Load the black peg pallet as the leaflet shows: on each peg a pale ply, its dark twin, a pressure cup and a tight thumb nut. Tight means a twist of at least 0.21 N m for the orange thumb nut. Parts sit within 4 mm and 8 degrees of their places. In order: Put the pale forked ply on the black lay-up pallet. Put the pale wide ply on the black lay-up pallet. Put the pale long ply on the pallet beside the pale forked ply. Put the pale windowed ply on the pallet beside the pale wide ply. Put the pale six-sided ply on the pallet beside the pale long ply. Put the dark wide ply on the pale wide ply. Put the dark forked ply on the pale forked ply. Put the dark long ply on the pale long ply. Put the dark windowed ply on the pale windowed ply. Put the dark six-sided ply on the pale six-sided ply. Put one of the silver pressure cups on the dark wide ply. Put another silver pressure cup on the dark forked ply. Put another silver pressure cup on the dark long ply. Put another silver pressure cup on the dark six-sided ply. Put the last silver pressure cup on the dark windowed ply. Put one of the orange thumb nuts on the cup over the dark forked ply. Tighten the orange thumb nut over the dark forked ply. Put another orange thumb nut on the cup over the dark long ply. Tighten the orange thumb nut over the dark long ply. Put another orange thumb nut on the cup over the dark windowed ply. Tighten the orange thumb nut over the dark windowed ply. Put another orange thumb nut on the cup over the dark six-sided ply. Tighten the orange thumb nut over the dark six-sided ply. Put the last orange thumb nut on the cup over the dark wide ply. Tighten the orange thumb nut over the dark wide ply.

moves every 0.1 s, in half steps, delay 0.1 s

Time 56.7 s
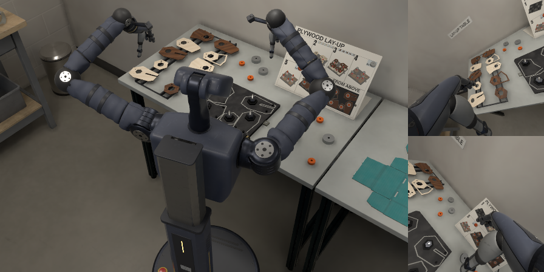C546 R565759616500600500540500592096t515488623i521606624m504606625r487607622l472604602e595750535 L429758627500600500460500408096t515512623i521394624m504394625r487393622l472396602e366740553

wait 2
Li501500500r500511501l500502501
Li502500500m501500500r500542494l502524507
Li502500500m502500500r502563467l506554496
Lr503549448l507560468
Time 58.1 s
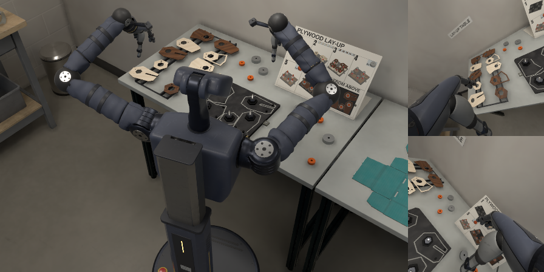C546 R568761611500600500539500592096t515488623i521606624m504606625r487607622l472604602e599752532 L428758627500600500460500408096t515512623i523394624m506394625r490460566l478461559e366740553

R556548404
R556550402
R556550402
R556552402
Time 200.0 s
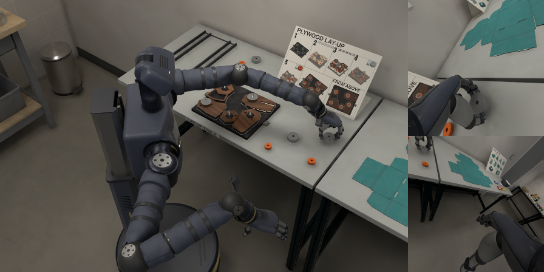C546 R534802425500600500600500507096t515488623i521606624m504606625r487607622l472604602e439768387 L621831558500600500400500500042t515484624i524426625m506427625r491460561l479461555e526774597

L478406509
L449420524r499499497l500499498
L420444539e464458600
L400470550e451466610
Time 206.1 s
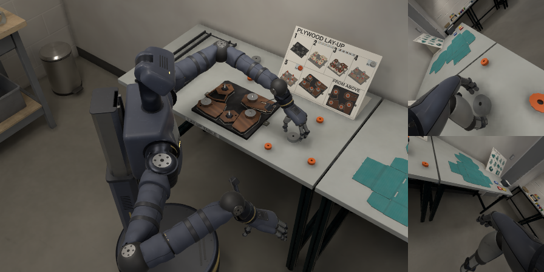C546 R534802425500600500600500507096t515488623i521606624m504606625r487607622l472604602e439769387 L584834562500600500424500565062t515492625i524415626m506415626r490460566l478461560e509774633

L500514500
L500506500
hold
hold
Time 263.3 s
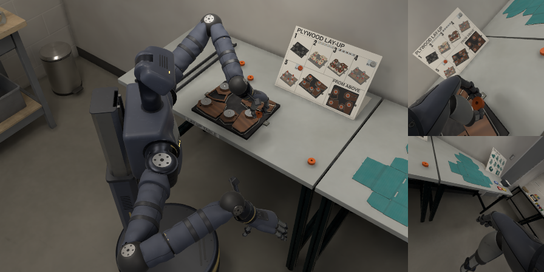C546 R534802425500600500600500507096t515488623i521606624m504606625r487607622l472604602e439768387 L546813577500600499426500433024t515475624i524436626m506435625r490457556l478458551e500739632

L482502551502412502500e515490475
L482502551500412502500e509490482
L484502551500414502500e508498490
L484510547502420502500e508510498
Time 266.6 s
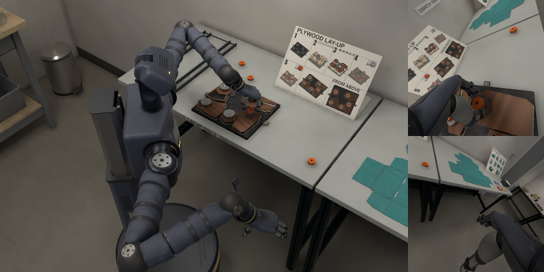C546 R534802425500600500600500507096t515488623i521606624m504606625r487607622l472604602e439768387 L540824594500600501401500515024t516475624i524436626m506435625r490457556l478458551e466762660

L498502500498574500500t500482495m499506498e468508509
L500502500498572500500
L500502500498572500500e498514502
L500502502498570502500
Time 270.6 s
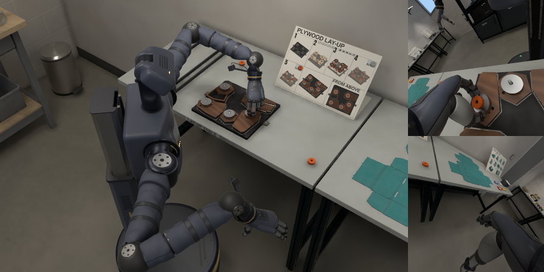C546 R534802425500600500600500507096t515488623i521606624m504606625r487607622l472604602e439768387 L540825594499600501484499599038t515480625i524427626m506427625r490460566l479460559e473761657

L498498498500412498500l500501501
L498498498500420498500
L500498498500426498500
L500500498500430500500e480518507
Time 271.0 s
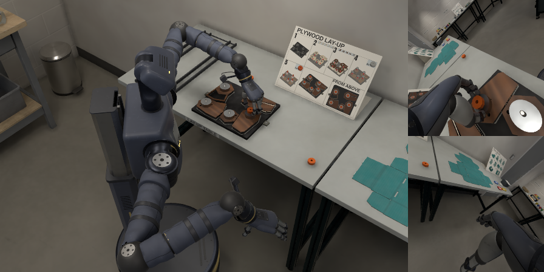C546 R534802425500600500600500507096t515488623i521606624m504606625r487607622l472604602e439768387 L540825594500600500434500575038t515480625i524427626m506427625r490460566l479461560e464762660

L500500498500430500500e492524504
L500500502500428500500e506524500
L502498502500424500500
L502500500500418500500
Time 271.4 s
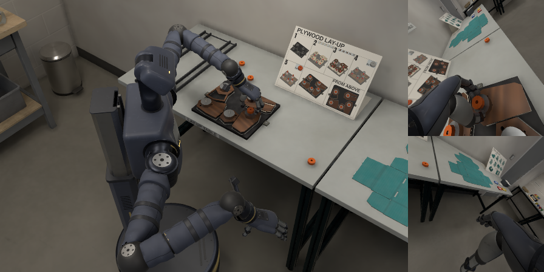C546 R534802425500600500600500507096t515488623i521606624m504606625r487607622l472604602e439768387 L539825594499600500403499523038t515480625i524427626m506427625r490460566l479461560e463767661

L502500500500412498500
L500500500500404500500
L502500500502394502500e612476449
L502500500502388502500
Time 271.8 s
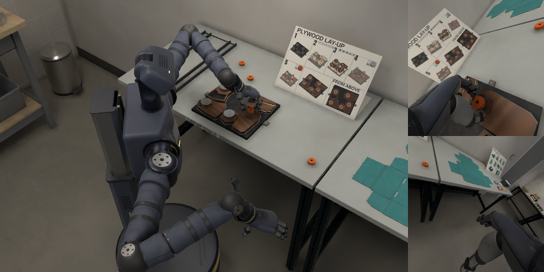C546 R534802425500600500600500507096t515488623i521606624m504606625r487607622l472604602e439768387 L540825594500600499412499452038t515480625i524427626m506427625r490460566l479461560e481764654

L502498500502388502500e607482431
L498500498502390502500e593458424
L498502500502390502500e577436419
L498498502502398502500e553434430
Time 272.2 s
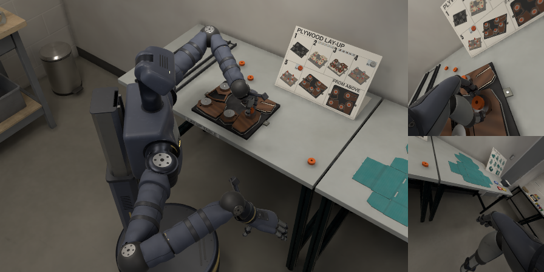C546 R534802425500600500600500507096t515488623i521606624m504606625r487607622l472604602e439768387 L540825594501600499477499403038t515480625i524427626m506427625r490460566l479461560e501756639

L498496502502414504500e536452444
L500498502502446502500
L500498502500480502500
hold
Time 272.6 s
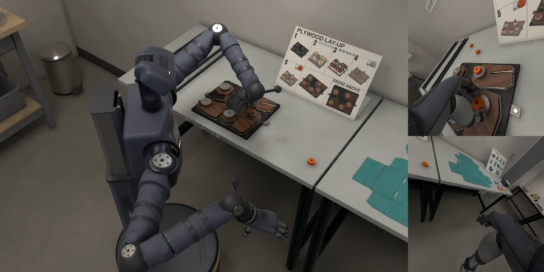C546 R534802425500600500600500507096t515488623i521606624m504606625r487607622l472604602e439768387 L540824594500600500519500402038t515480625i524427626m506427625r490460566l479461560e505750632

L500500500
Lt500497500i500504500m500502500
Lt500494500i500506500m500505500
L500500500500502500500i500506500
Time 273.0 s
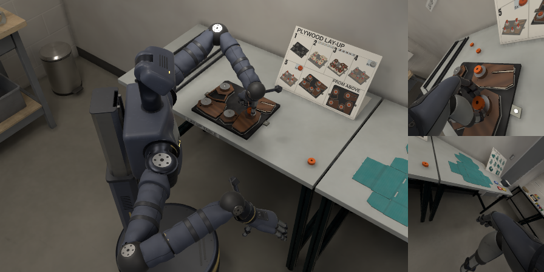C546 R534802425500600500600500507096t515488623i521606624m504606625r487607622l472604602e439768387 L540824594500600500519500402032t515477625i524431626m506429625r490460566l479461560e505750632

L500500500500504500500t500495500i500506500m500505500
L500500500500506500500t500500499m500505500
L500500500500508500500i500501499m500505500
L500500500500512500500t500496499i500504499m500501500
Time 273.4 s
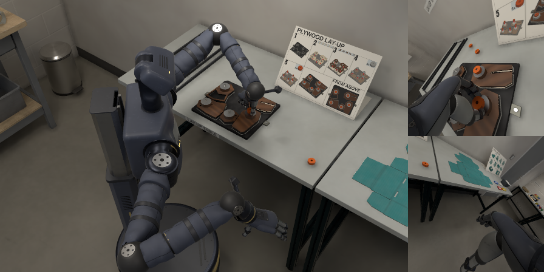C546 R534802425500600500600500507096t515488623i521606624m504606625r487607622l472604602e439768387 L540824594500600500516500401027t515476624i524434626m506434626r490460566l479461560e505750632

L500500500500526500500t501488498i499507498m500502498r500500498l500500498
L500500500500544498500t501485497i499508498m500504498r500500497l501500497e485490513
L500500500500570498500r500500497
L500500500500594500500r500500497l501499497
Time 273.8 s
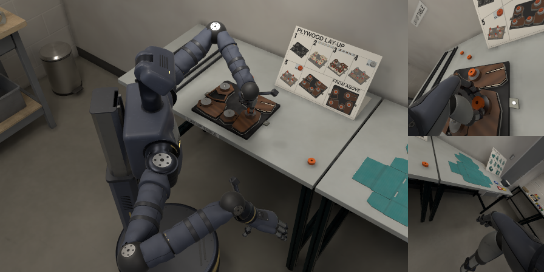C546 R534802425500600500600500507096t515488623i521606624m504606625r487607622l472604602e439768387 L540825594500600500480500402025t515474624i524435626m506434625r490460564l479461557e501748636

L500500502500604500500t501486497i499508498m500505498r500500497e434500559
L500500500498608500500t501485497i499509498m500506498r500500497l500500498
L500500500500608500500t501482496m500506498r500500497l500500498e401544580
L500500500500608498500t501482495i498510497m500507497l500500498
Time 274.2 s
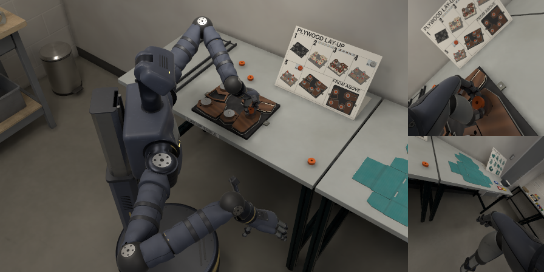C546 R534802425500600500600500507096t515488623i521606624m504606625r487607622l472604602e439768387 L540825594499600500415499447024t515474625i525435626m506434625r490460560l479460554e484753651

L500500500500602498500r500499497l500499498
L500500500500592500500l500499498
L500500500500584500500
L500500500498578500500r499499499l500499499e451516516
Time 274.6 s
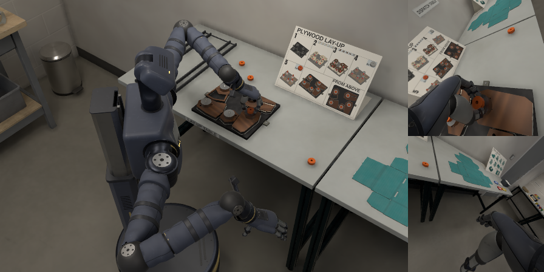C546 R534802425500600500600500507096t515488623i521606624m504606625r487607622l472604602e439768387 L540825594500600501401500517024t515473624i524435626m506434625r490459557l478459552e465762660

L500500500498572500500
L500500500500570500500
L500500500500570500500r500499499e498518504
L500500500500570500500e510524502
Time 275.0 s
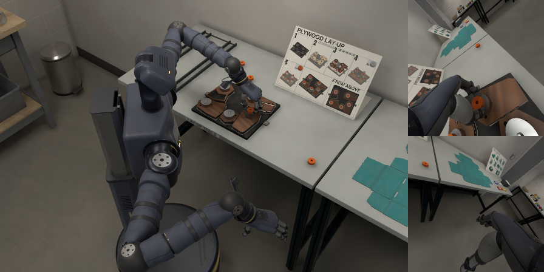C546 R534802425500600500600500507096t515488623i521606624m504606625r487607622l472604602e439768387 L540825594499600500424499565024t515473624i524435626m506434625r490458557l478459551e462764661

L500500500500574500500
L500500500500582500500e538518492
L500500500498588498500
L500500500498596500500
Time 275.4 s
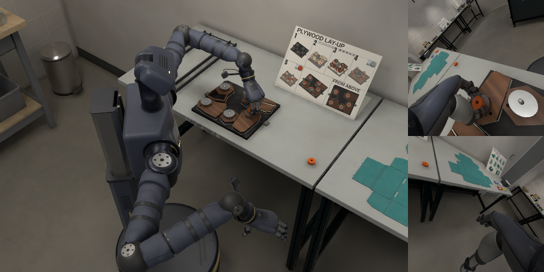C546 R534802425500600500600500507096t515488623i521606624m504606625r487607622l472604602e439768387 L540825594500600500475500597024t515473624i524435626m506434625r490458556l478459551e470768659

L500500500500604500500
L500500500500610500500
L500500498502610500500
L500500498502610500500e584494446
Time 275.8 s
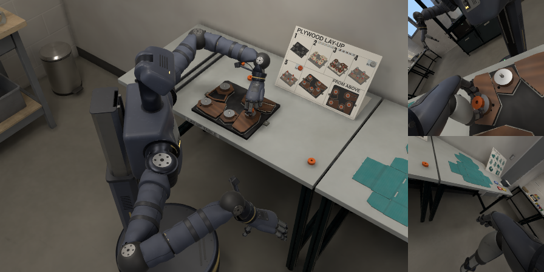C546 R534802425500600500600500507096t515488623i521606624m504606625r487607622l472604602e439768387 L540825594500600499544500590024t515473624i524435626m506434625r490458556l478459551e483768653

L498500500502610500500e578484443
L498500500502610500500
L498500500502610500500e554488450
L500500500502610500500e548464448
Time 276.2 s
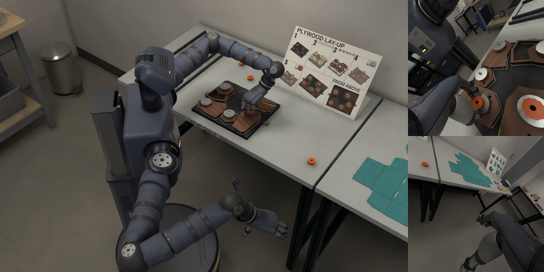C546 R534802425500600500600500507096t515488623i521606624m504606625r487607622l472604602e439768387 L540825594500600499596500528024t516473624i524435626m506434625r490458556l478459551e500767642

L500500500504610500500e536448452
L498500500504600500500e524458463
L498498500504586500500e513460473
L500500502502556500500e505468484
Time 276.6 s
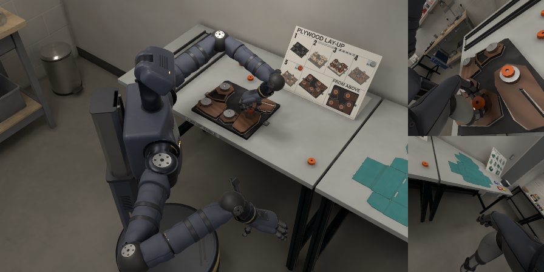C546 R534802425500600500600500507096t515488623i521606624m504606625r487607622l472604602e439768387 L540825594499600499585500447024t516473624i524435626m506435625r490458556l478459551e508757632

L500500502502522498500
hold
hold
hold
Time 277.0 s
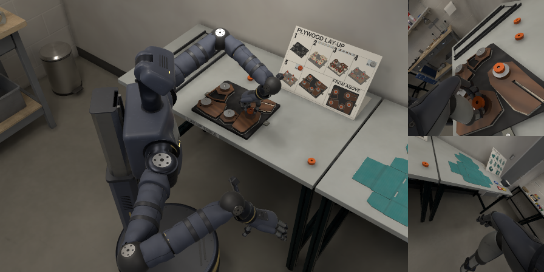C546 R534802425500600500600500507096t515488623i521606624m504606625r487607622l472604602e439768387 L540825594500600500579500439024t516473624i524435626m506434625r490458556l478459551e508755631

Lt500484495i498510497m500506498
L498498500500494500500t500493498i499504499m500503499
L498498500500480500500t500501500i500499500m500499500
L500500500500462500500t500501500i500498500m500498500
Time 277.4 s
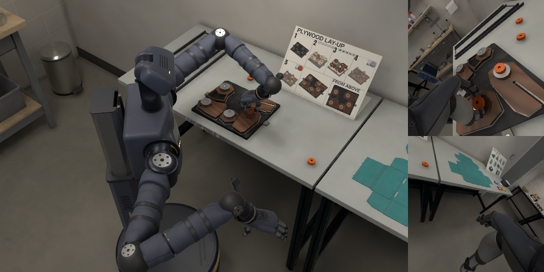C546 R534802425500600500600500507096t515488623i521606624m504606625r487607622l472604602e439768387 L540825594500600500583500444026t515475624i524434626m506434625r490458556l478459551e508755631

L500500500500432500500t501502500i500497500m500497500e493510512
L498500500500404500500t501503500i500496500m500496500e483508523
L500500502500392500500t501505500i500494500m500496500r500502502l500501502
L500500502498388500500t500503500m500497500r500502506l500501503e462510544
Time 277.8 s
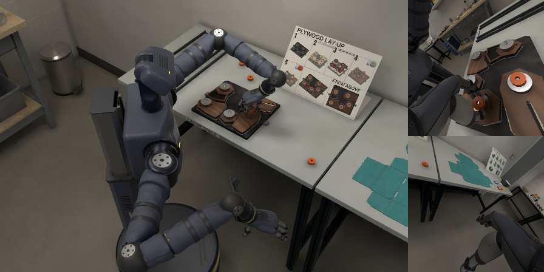C546 R534802425500600500600500507096t515488623i521606624m504606625r487607622l472604602e439768387 L540825594500600501600500506035t516478624i524429626m506429625r490458557l478459552e504758636

L500500502498388500500t499501500l501503504
L500498500500388500500l501501505e436506557
L500498500500388498500m500499501r500500502
L500498500498388498500i500501500r500500502l500499503e416502558
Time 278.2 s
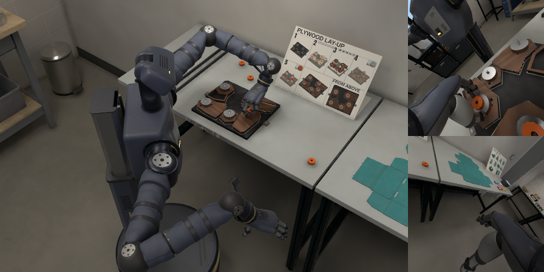C546 R534802425500600500600500507096t515488623i521606624m504606625r487607622l472604602e439768387 L540825594500600501561499580038t515480624i524426626m506427625r490460563l479461557e491759648

L500500500498388498500r500500502l500500502
L500500500500390498500r500500502
L500498500500398498500r500500502
L500498500498406498500e427502527
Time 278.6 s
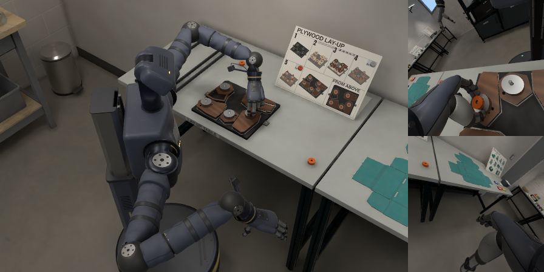C546 R534802425500600500600500507096t515488623i521606624m504606625r487607622l472604602e439768387 L540825594499600501483499599038t515480624i524427626m506427626r490460565l478461559e473761657

L500498498498416498500
L500498498498424498500
L498500498500428500500e466518511
L498500500500428500500e476528509
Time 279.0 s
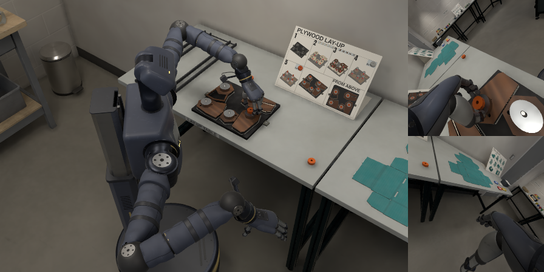C546 R534802425500600500600500507096t515488623i521606624m504606625r487607622l472604602e439768387 L540825594500600500435500576038t515480624i524427626m506427626r490460566l478461559e464761660

L500500500500428500500e488526507
L502500500500428500500e504518502
L502500500500424500500
L502500500500418500500
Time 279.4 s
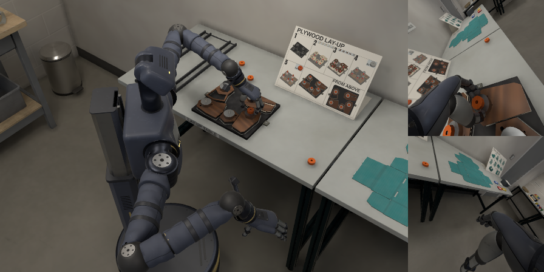C546 R534802425500600500600500507096t515488623i521606624m504606625r487607622l472604602e439769387 L540825594499600500403499523038t515480624i524427626m506427626r490460566l478461559e463766661

L502500500500412500500
L500500500502404500500
L502500500502394500500
L502500500502388502500e616476439
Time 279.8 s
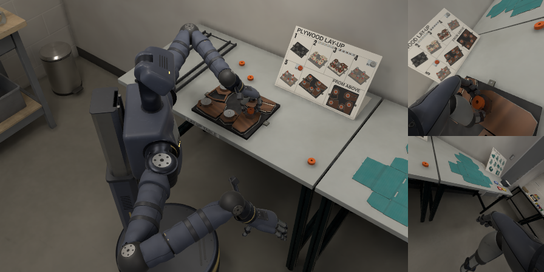C546 R534802425500600500600500507096t515488623i521606624m504606625r487607622l472604602e439768387 L540825594500600499412500452038t515480624i524427626m506427626r490460566l478461559e481763654

L500500500502388502500
L498500500502388502500e591470428
L498502500502390504500e575446423
L500498500502400502500e553444434
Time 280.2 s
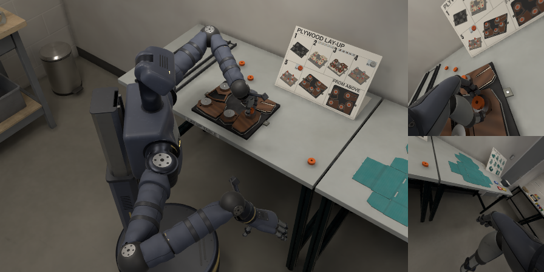C546 R534802425500600500600500507096t515488623i521606624m504606625r487607622l472604602e439768387 L540825594501600499477499403038t515480624i524427626m506427626r490460566l478461559e501756639

L498498500502414502500e536454446
L498498502500446502500
L500498502500480502500
hold
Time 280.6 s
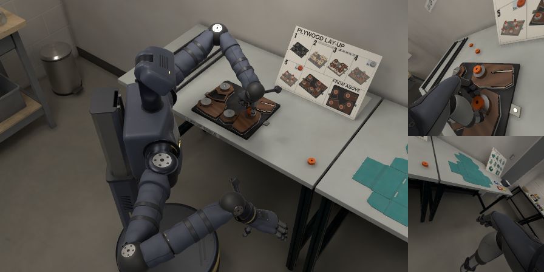C546 R534802425500600500600500507096t515488623i521606624m504606625r487607622l472604602e439768387 L540825594500600500519500402038t515480624i524427626m506427626r490460566l478461559e505750632

hold
L500500500500502500500t500497500i500504500m500504500
Lt500495500i500507500m500506500
L500500500500504500500t500495500i500507500m500506500
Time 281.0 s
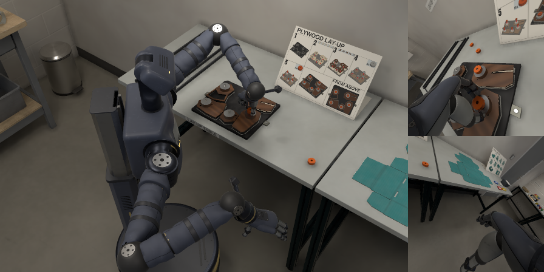C546 R534802425500600500600500507096t515488623i521606624m504606625r487607622l472604602e439768387 L540825594500600500519500402031t515477624i524431626m506430626r490460566l478461559e505750632

L500500500500506500500t500495500i500507500m500506500
L500500500500508500500t500501500i500502500m500506500
L500500500500514500500t500496499i499504499m500502499
L500502500500530500500t501489498i499507498m500504498r500500498l501500499e490490506
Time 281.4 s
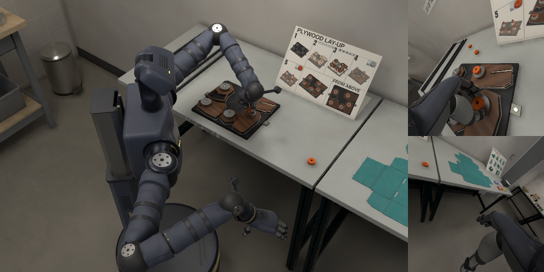C546 R534802425500600500600500507096t515488623i521606624m504606625r487607622l472604602e439768387 L540825595500600500511500401027t515476625i524434626m506435626r490460566l478461559e505750633

L500502500500548500500t501482495i498510497m500507496r500500497l501500497
L500500500500576500500t501481495r500500497
L502500500500598500500i498511497m500508497r500500497l501500497e450496548
L500500500500606500500r500500497
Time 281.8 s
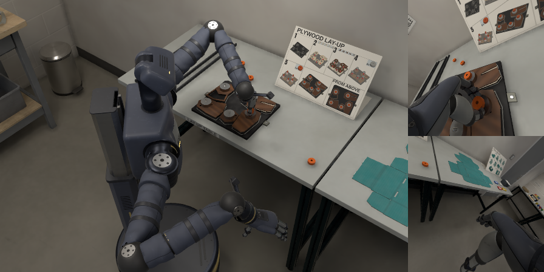C546 R534802425500600500600500507096t515488623i521606624m504606625r487607622l472604602e439768387 L540825594500600500458500409025t515474624i524435626m506435625r490460562l479461556e498748639

L500500498498608500500r500500497l500500498e415530574
L500500498498608500500r500500497l500500498
L500500500500608500500
L498500500500600498500r500499498l500499498
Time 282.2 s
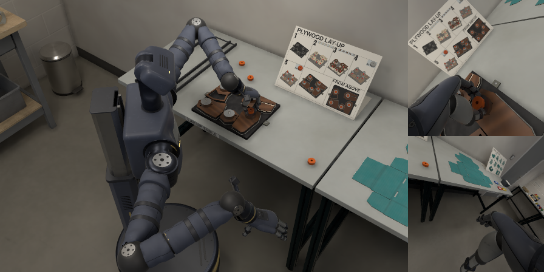C546 R534802425500600500600500507096t515488623i521606624m504606625r487607622l472604602e439768387 L540825594499600500405499470024t515474624i524435626m507435625r490460559l479461554e477756655

L498500498500590498500
L498500498500584500500
L498500500498576502500r500499499l500499499e458510512
L498500500498572502500
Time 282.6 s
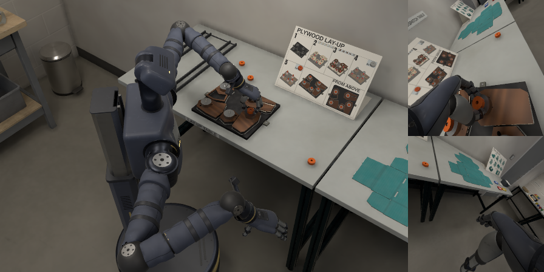C546 R534802425500600500600500507096t515488623i521606624m504606625r487607622l472604602e439768387 L540825594500600501404500527024t515474624i524435626m507435625r490459558l479460552e465762660

L500500500498570500500e492516502
L500500500500568500500r499499499l500499499e504526502
L498500500500570500500
L500500500500574500500e528516495
